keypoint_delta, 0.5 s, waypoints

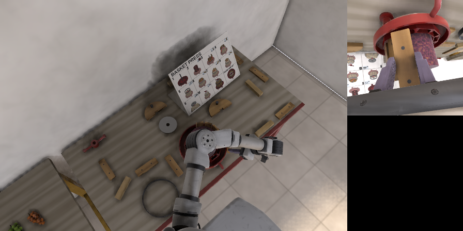R 190 1275 446, -68 68 28, -38 0 -92, 35. Base. Camera 2147, -7 90 44, 100 8 0

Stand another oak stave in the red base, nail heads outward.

R472521509478481495485481504
